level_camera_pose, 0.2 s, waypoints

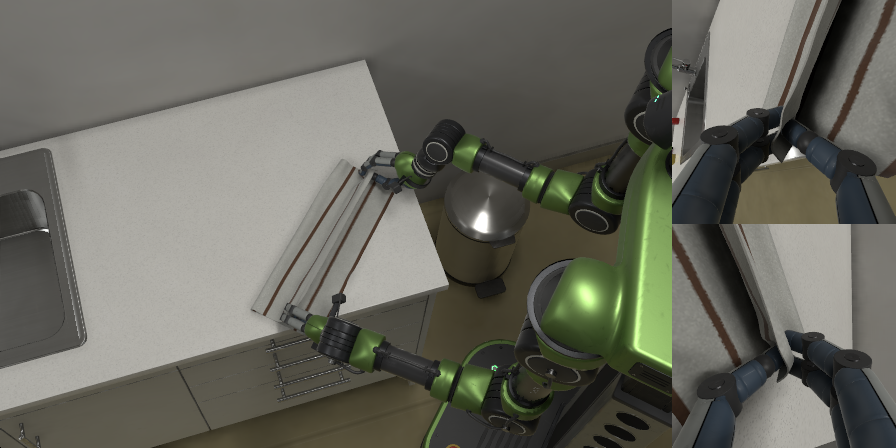R 61 1912 1046, -80 53 27, -37 -80 48, 0, tips 0 -3 146, 12 6 147, -12 4 147. L -109 1912 703, -66 53 53, 60 80 -4, 0, tips 0 6 146, 12 -4 148, -12 -2 147. Camera 1951, -1 90 43, 100 1 0
R515978512420553527463420548000t500500500i500500500m500500500 L473978426434553553560580496000t500500500i500500500m500500500

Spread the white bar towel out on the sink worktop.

R518978511t500523486i500481490m500483491 L477978424434553553560580496000t500478487i500520490m500518491
